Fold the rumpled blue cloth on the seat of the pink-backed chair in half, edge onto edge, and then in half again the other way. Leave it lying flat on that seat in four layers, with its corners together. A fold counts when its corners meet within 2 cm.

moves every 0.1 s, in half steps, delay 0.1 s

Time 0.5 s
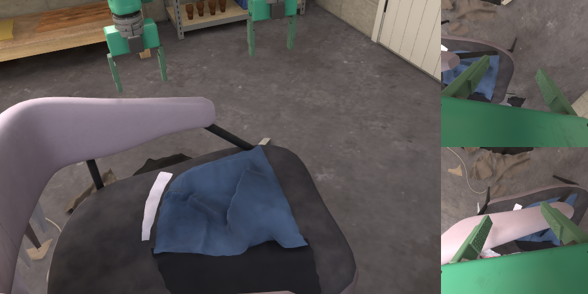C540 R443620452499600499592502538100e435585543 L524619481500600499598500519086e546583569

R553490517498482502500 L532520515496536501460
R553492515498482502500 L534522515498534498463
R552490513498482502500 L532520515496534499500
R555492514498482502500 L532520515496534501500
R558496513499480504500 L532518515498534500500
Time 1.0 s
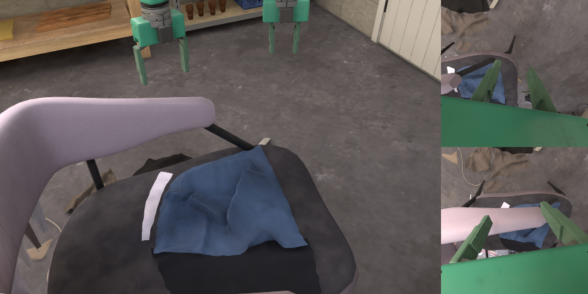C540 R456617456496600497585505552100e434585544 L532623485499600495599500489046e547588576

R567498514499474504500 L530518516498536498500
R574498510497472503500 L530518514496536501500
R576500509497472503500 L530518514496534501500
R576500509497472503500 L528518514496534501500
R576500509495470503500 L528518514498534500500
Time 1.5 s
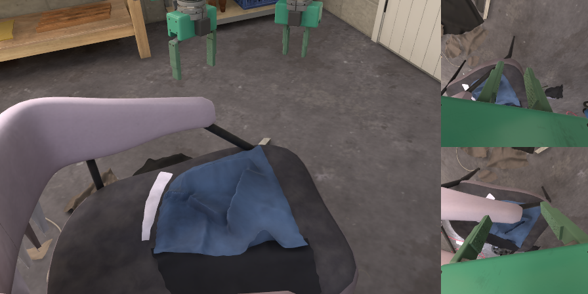C540 R475617459493600493570509571100e434585541 L540628489497600493591500458040e548593583

R576500509495470503500 L528518514498534500500
R565500508497476503500 L525514511497530503500
R550498505498482500500 L518510508498524502500
R531500503498488500500 L512506506500514500500
R513500501 Le500518500
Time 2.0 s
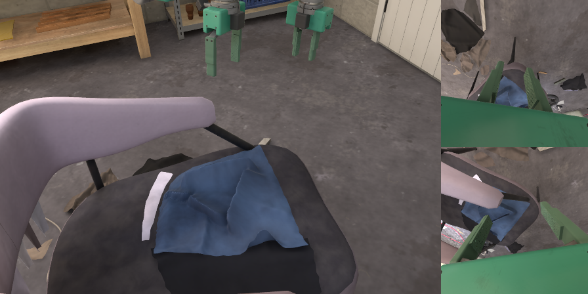C540 R492617461492599488552514584100e437586536 L546632492493599492576500435040e547595587

hold
L500500500500500500500
hold
hold
R500494500e498492502 L500494498e500500500
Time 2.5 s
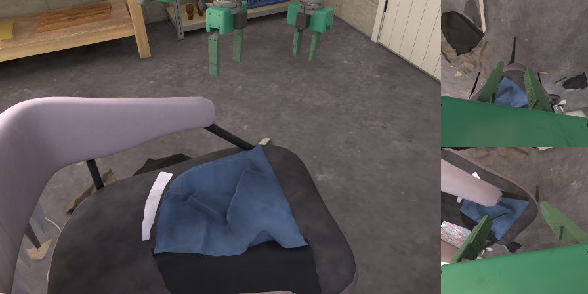C540 R492617461492599488551514585100e438586535 L547632492493599492575500434040e547596587

R500480500e498480500 L498480498e500488500
R500464500e502470498 L498464500e500474498
R502458500e502466498 L500460500e500468498
R500464500e500466500 L502464500e500468500
R500470500e500466500 L500468500e500468500
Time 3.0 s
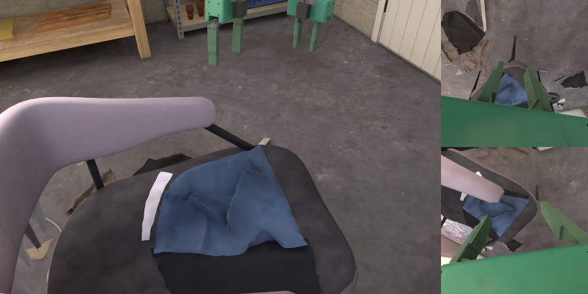C540 R493609461493599488551514585100e438580535 L546625492493599492575500434040e547592587

R500474500e500470500 L500474502e499468504
R500484500e498478502 L500486500e499474506
Le500490502
Re498498502 Le498500502
hold
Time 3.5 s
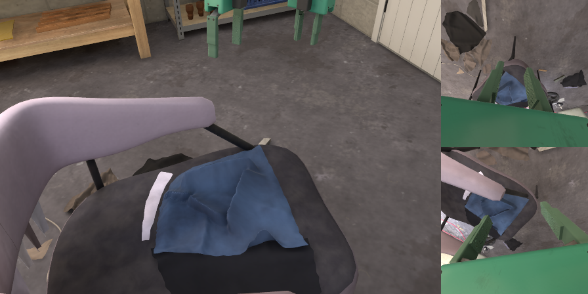C540 R492605461492599488551514585100e438574535 L546621492493599492575500434040e547585587

hold
hold
B507497493
B519491481
B532485467
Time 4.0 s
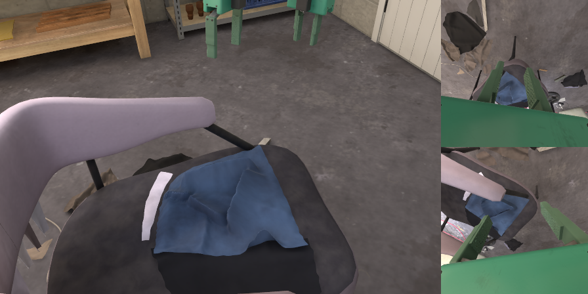C540 R491605460492599488553514584100e437573535 L546621490493599493574500433040e547585586

B542480456
B548477451
B550476450
R499502503502500499500 B547477452
B539481459
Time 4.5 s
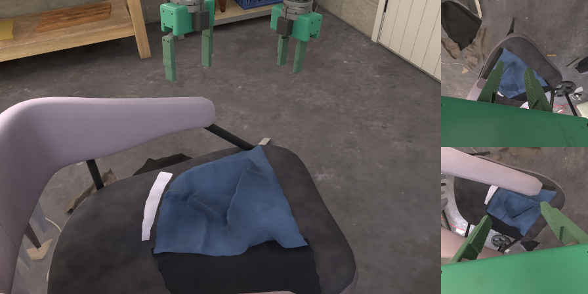C540 R470605434491599489566514574100e431573519 L529620454492599494562500421040e547585551

R499500503 B528487471
B514493485
hold
hold
hold
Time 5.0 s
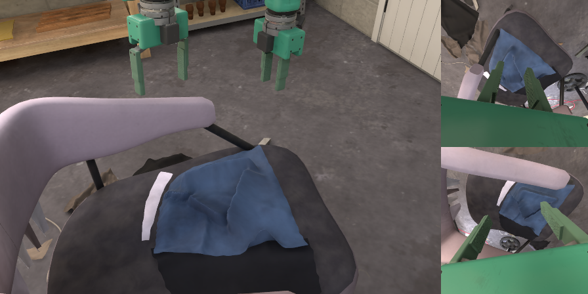C540 R459605425490599491572514568100e425573510 L519620440491599495556500417040e544585532

hold
hold
hold
hold
R506502499500498500500 L496522502500508500500
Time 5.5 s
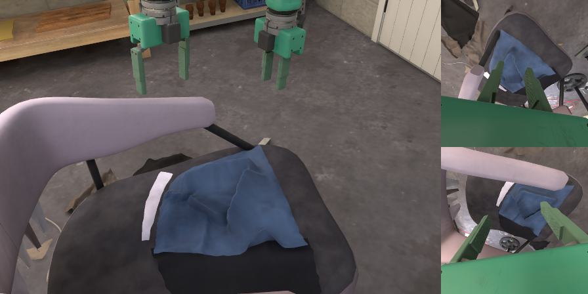C540 R459605425490599491572514569100e426573511 L519620440491599494556500417040e544585532

R513504495500494500500 L493548499498516501500
R524508494500492500500 L489578501497522504500
R530510493500490500500 L486598503497528504500
R532512492500490500500 L485608506499528503500
R532512492 L483606502497522504500
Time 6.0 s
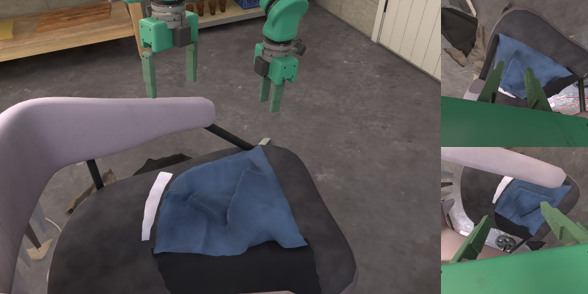C540 R465607423490599490567514573100e427574508 L517639441489599496539500408040e545589535

R532512492499496498500 L482608500
R532514492 L485610501498504501500
R536516490 L488610502
R539518488 L489606501
R539516488 L495586498
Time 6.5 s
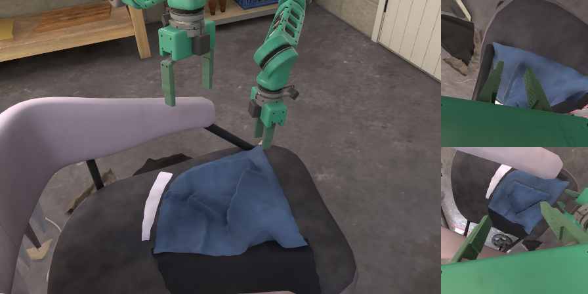C540 R474611421491599490565514575100e430576504 L513668441487599496532501405040e546594535

R534514491 L497562499
R520508496 L498532501
hold
R498500501
L499500498
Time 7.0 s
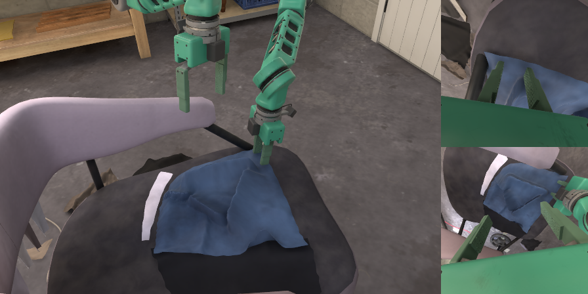C540 R480613420491599490565514575100e433577501 L512679441487599496532500405040e545595533

hold
L500502500
L500504500
L500506500
L499506498
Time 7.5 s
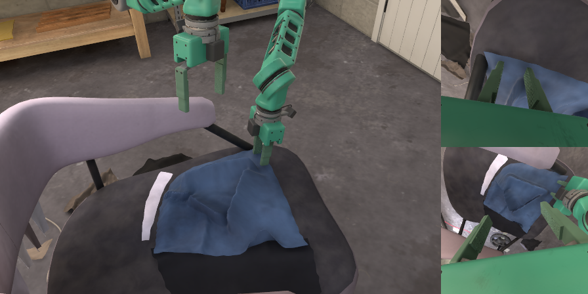C540 R479613420491599490565514575100e433577501 L512680441487599495532500405040e545595533

L498506501
L498506501
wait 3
L500506500500500500490
L500508500500500500490
L498510501500500500490
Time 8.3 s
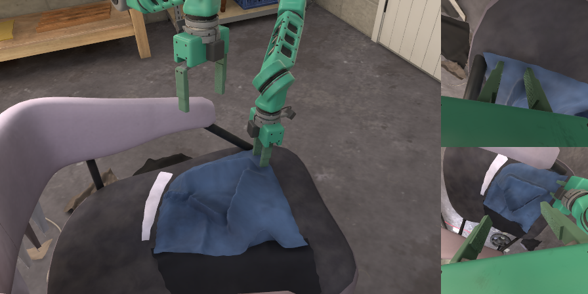C540 R479613420491599490565514575100e433577501 L512681441487599495532500405040e545596532

L498512501
L498514501500500500490
L499514503500500500490
L500514504500500500490
L499514503500500500490
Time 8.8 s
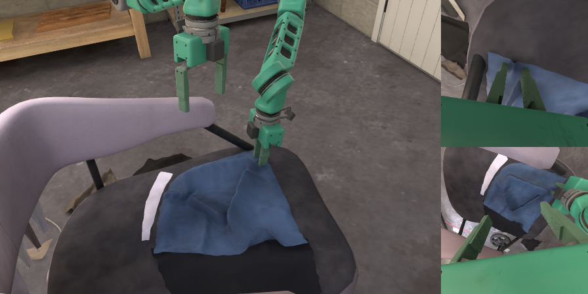C540 R479613420491599490565514575100e433577501 L511682441487599495532500405024e545596532

L502512504500500500491
R500500500 L502512504500500500493
hold
hold
L502508504500500500495
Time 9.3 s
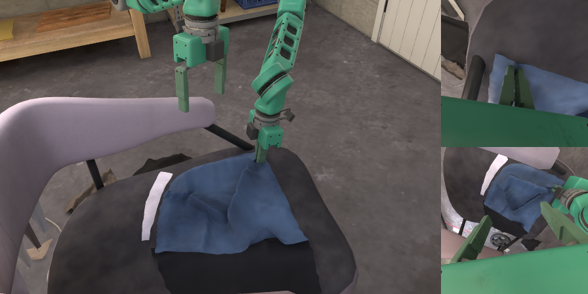C540 R479613420491599490565514575100e433577501 L511682441487599495532500405005e545596532

hold
hold
hold
L505488497502500499500
L509464495
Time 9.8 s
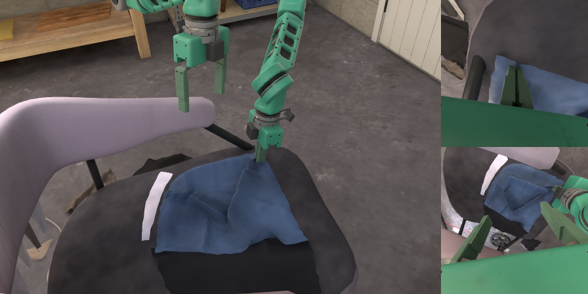C540 R479613420491599490565514575100e433577501 L511682441487599495532500405002e545596532

L511434487
L514416484
L518410475
L522412468
L523414463
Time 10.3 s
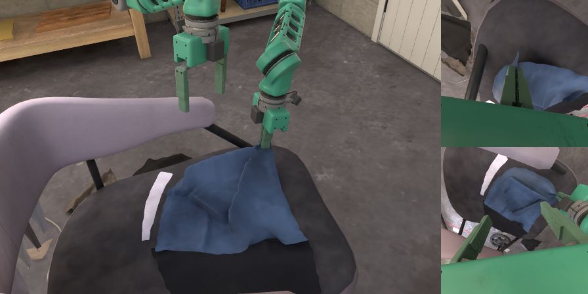C540 R479613420491599490565514575100e433577501 L515665438487599495532500405002e545594532

L525416462
L525416462
L524414460
L524414460
L525416462
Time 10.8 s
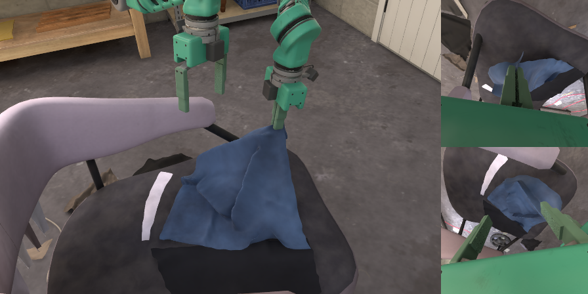C540 R479613420491599490565514575100e433577501 L521642427487599495532500405002e542592523

L527418461
L526418459
L527422452
L527426447
L527426445
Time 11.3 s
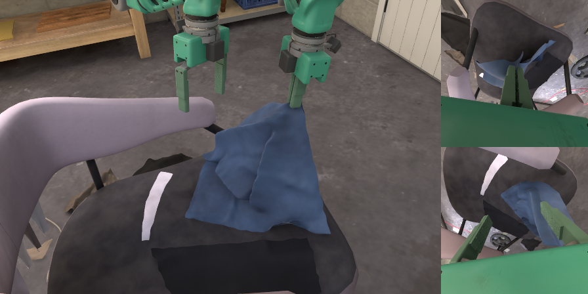C540 R479613420491599489565514575100e433577501 L528620416487599496532500405002e541585509

L527430445
L523444454
Re500502500 L515460469e504464469
L509478486
hold
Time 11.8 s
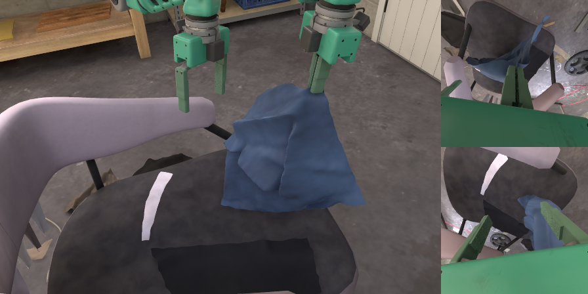C540 R479613419491599489565514575100e433577501 L535603403487599496532500405002e542574494

hold
hold
hold
hold
hold
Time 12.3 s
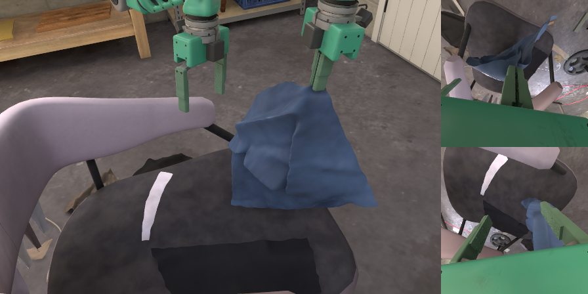C540 R479613420491599490565514575100e433577501 L535602403487599496532500405002e542574494

hold
hold
hold
hold
hold
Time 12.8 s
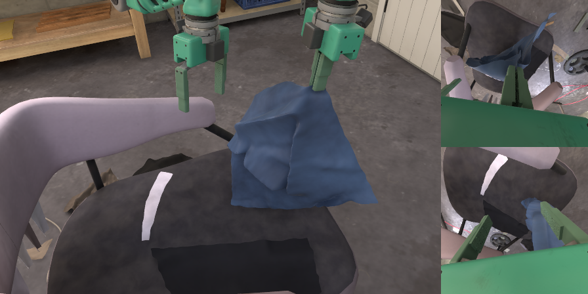C540 R479613420491599490565514575100e433577501 L535603403487599496532500405002e542574494

hold
R515506508
R535512515
R557518526499500503500
R570526531e519502497 Le500502500
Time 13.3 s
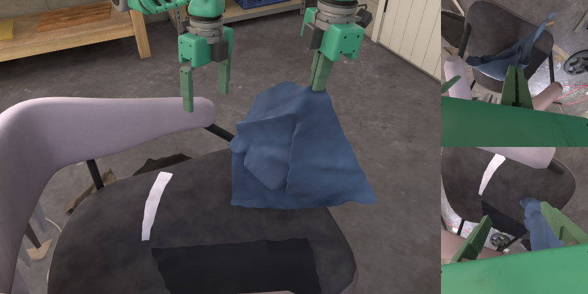C540 R484615422491599489565514575100e435578500 L535603403487599496532500405002e542574494

R563546525
R545566512
R526580502
R516582496 L499500498
R509570495
